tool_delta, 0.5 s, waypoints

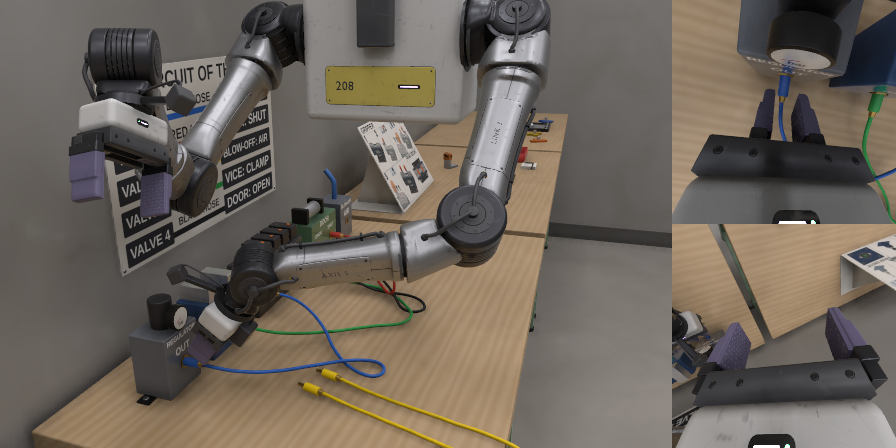R -250 193 683, 2 87 -49, -42 -43 -80, 94. L -223 502 882, -55 82 19, 34 1 94, 24. Base. Camera 585, -1 32 95, 100 2 0

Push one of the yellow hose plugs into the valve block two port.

R500500500 L429519422490499514500 B500500500
